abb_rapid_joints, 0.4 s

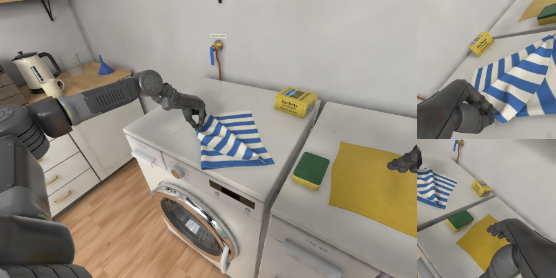R joints 112 47 -81 124 -104 71 -115, 459 -71 144, 2 20 -98, 94 34 9, 96, tips 15 -13 123, 21 106 124, 4 106 126, -13 107 121, -28 101 104. L joints 122 76 -116 87 112 -46 -25, 555 439 39, 9 -5 -99, -89 45 -11, 0, tips 15 -39 125, 25 -48 125, 5 -50 126, -10 -43 56, -22 -42 51. Torso joints 185. Head 36 32. Camera 146 55 429, 59 50 -63, 58 -81 -9
T_ROB_R: MoveAbsJ [112.0,46.7,-80.7,123.7,-104.2,71.0,-115.2], vmax, fine, tool0;
T_ROB_R: g_MoveTo 96.0;
T_ROB_R: Set_thumb [15.1,-12.6,122.9];
T_ROB_R: Set_index [21.1,105.6,124.3];
T_ROB_R: Set_middle [3.9,106.3,125.6];
T_ROB_R: Set_ring [-12.5,107.3,121.3];
T_ROB_R: Set_little [-27.6,101.3,103.9];
T_ROB_L: MoveAbsJ [122.2,76.0,-115.8,86.6,112.4,-46.4,-24.9], vmax, fine, tool0;
T_ROB_L: g_MoveTo 0.0;
T_ROB_L: Set_thumb [14.6,-39.3,125.2];
T_ROB_L: Set_index [25.2,-47.7,124.9];
T_ROB_L: Set_middle [4.5,-49.8,126.4];
T_ROB_L: Set_ring [-10.0,-43.1,55.7];
T_ROB_L: Set_little [-21.8,-41.7,51.0];
Set_torso [185.3];
Set_head [36.3,31.6];

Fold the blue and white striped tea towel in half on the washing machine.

T_ROB_R: MoveAbsJ [112.2,46.7,-80.6,123.8,-104.1,71.1,-115.2], vmax, fine, tool0;
T_ROB_R: Set_thumb [15.3,-12.5,123.0];
T_ROB_R: Set_index [21.0,105.5,124.6];
T_ROB_R: Set_middle [4.0,106.2,125.4];
T_ROB_R: Set_ring [-12.5,107.4,121.3];
T_ROB_R: Set_little [-27.7,103.8,102.5];
T_ROB_L: MoveAbsJ [124.1,74.3,-115.1,85.2,111.9,-49.1,-22.9], vmax, fine, tool0;
T_ROB_L: Set_thumb [16.5,-60.7,116.8];
T_ROB_L: Set_index [20.8,-38.3,120.4];
T_ROB_L: Set_middle [4.7,-39.5,120.0];
T_ROB_L: Set_ring [-10.2,-43.4,55.4];
T_ROB_L: Set_little [-21.2,-40.9,51.6];
Set_head [36.2,31.7];
